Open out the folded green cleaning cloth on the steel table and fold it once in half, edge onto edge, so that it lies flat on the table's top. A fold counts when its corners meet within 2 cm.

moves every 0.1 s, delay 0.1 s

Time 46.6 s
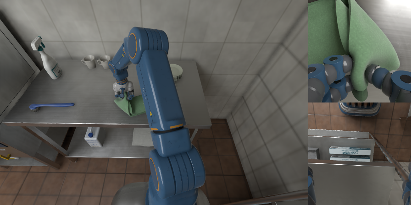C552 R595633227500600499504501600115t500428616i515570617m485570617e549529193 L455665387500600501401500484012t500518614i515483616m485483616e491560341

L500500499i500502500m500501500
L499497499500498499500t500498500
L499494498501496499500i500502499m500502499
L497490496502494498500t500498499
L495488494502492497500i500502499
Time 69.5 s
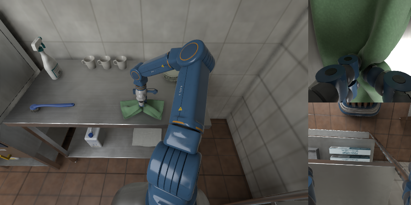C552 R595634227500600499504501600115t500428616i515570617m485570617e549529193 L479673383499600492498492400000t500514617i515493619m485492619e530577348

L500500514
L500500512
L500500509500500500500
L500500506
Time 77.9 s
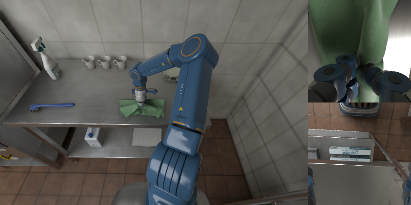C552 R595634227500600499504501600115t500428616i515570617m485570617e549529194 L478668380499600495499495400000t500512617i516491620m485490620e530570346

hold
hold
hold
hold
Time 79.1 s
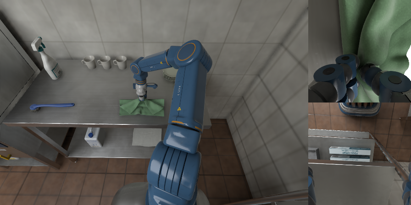C552 R595634227500600499504501600115t500428616i515570617m485570617e549529193 L478670392499600495499494400000t500512617i516491620m485490620e528577349

L499503521502499500500
L499504521
L499503520502500500500
L500502521
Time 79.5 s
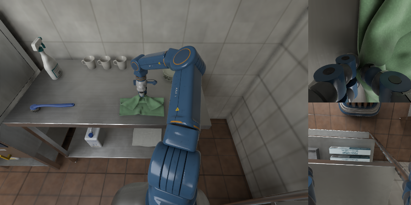C552 R595634227500600499504501600115t500428616i515570617m485570617e549529193 L478672401499600497499497400000t500512617i516491620m485490621e525583351

L499503521502500499500
L499503521503500499500
L499503520503500500500
L499502520503500500500
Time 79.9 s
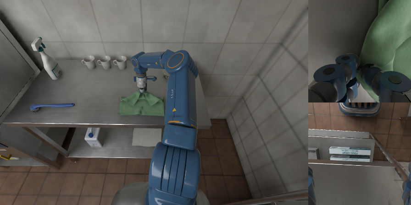C552 R595634227500600499504501600115t500428616i515570617m485570617e549529193 L478673410499600500500500400000t500511617i516491620m485490621e520589353

L499503520504500500500
L499504521504500500500
L500505521504500500500
L499505521504500500500
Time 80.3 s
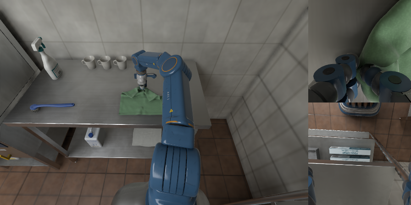C552 R595634227500600499504501600115t500428616i515570617m485570617e549529194 L478675420499600505499505400000t500511617i516491620m485490621e515594354

L499505518504500500500
L500506514503500500500
L500506510502500500500
L500504507502500500500
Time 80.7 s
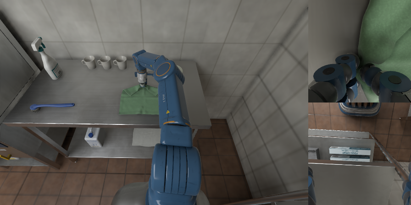C552 R595634227500600499504501600115t500428616i515570617m485570617e549529194 L478678426499600509499509400000t500511617i516491620m485490621e510600354

L500502504
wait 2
Lm500504498
Lt500500498i499497500m500498500
Lt500514500i499486500m500486500
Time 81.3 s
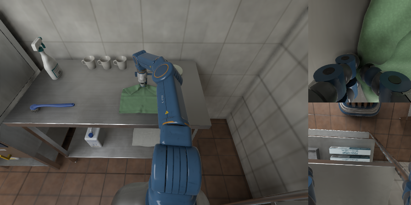C552 R595634227500600499504501600115t500428616i515570617m485570617e549529194 L478678427499599510500510401000t500511617i516490620m484490620e509601354

Lt500521499i499478497m500478497
Lt500520499i500479498m501478497
L500500500t500515499i500483499m501483498
Lt500511499i500490499m500490499
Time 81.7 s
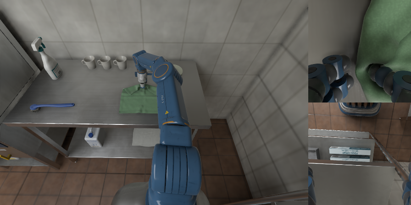C552 R595634227500600499504501600115t500428616i515570617m485570617e549529194 L478678427499599510500510401032t500529616i515474618m485475618e509601354

Lt500508499i500495499m500495499
Lt500506499
hold
hold
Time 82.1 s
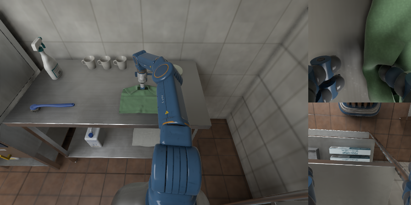C552 R595634227500600499504501600115t500428616i515570617m485570617e549529194 L478678427499599510500510401047t500537615i515468617m485468617e509601354

Lt500501500
Lt500499500
L500499502t500498501
L500498505501501500500
L499495508502501500500t500497501
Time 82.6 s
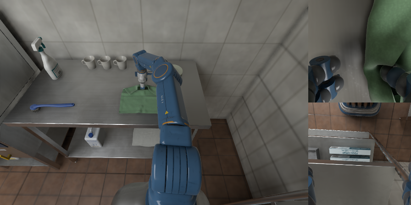C552 R595634227500600499504501600115t500428616i515570617m485570617e549529194 L478678428499599511499511401047t500537616i515467617m485468617e508602354

L499493509503500500500
L500489510504500500500t500498500
L501486510
L501484508502500500500
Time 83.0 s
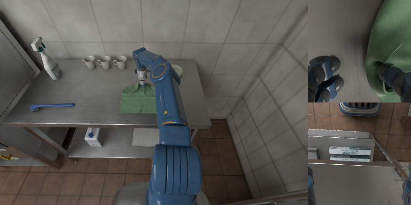C552 R595634227500600499504501600115t500428616i515570617m485570617e549529194 L478673433499599515499515401045t500535616i515467617m485468617e506601354

L499484505502500500500
L499483503
L499484502
L499483502
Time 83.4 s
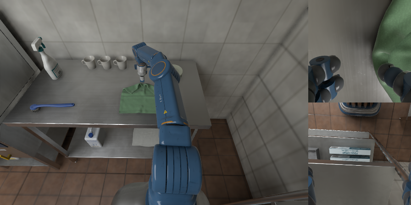C552 R595634227500600499504501600115t500428616i515570617m485570617e549529194 L478666434499599517499517401045t500535616i515467617m485468617e506597354

L498483501e502494500
Re500500500 L498484500
L499487500e501492499
Re498504498 L499490498
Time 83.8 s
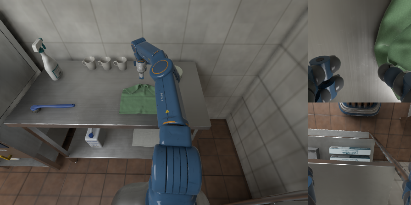C552 R595635227500600499504501600115t500428616i515570617m485570617e550530194 L477661434499599517499517401045t500535616i515467617m485468617e507596354

L499489500
hold
L499497501
hold
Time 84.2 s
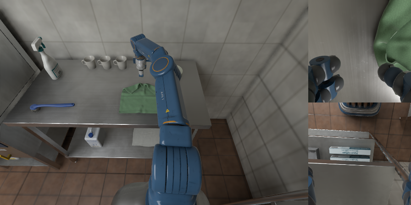C552 R595634227501600499503501600115t500428616i515570617m485570617e549529193 L477657434499599517499517401045t500535616i515467617m485468617e507594354

hold
L502503497501500500500t500503500i500497500m500497500
L504505495t500507500i500492500m500492500
L506508492502500500500t500507500
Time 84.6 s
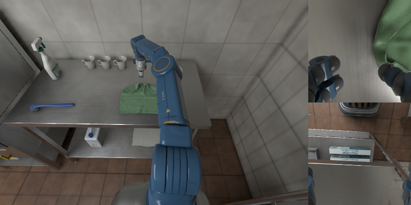C552 R595634227500600499504501600115t500428616i515570617m485570617e550529193 L478658433499598518499518402049t500537616i515465617m485465617e510592354

L507511490503500500500e520486498
L508514487503500500500
L507516486502500500500
L506519486502500500500
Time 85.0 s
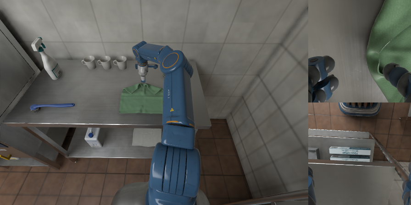C552 R595634227500600499504501600115t500428616i515570617m485570617e550529194 L481665427499597522499522403059t500542616i515460617m485460617e518587353

L505519488503500500500
L503519491503500500500
L503517496
L501514500
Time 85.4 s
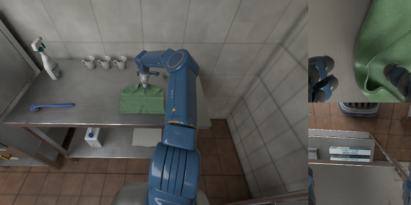C552 R595634227500600499504501600115t500428616i515570617m485570617e550529194 L482673424500597526499526403060t500542616i515459617m485460617e522587352

L501510503
hold
hold
hold
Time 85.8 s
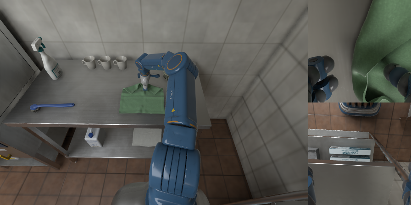C552 R595634227500600499504501600115t500428616i515570617m485570617e550529194 L483675425500597526499526403060t500542616i515459617m485460617e521589353

L500500500
L500500501501500500500
L500500502
L500500504501499500500
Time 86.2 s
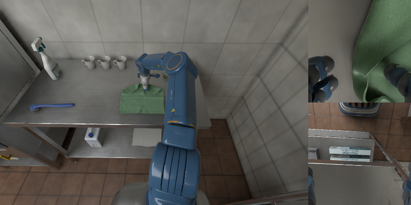C552 R595634227500600499504501600115t500428616i515570617m485570617e550529193 L483675425500596526499526404060t500542616i515459617m485460617e521589353

L501501506501499500500
L502501509502500500500
L502500511503500500500
L502499513504500500500
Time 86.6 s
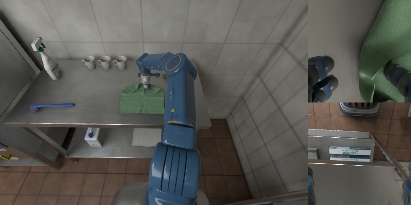C552 R595634227500600499504501600115t500428616i515570617m485570617e550529193 L484676430499595530499530405060t500542616i515459617m485460617e520591353

L501498513504500500500
L500498513504500500500
L500497513504500500500
L500496513505500500500
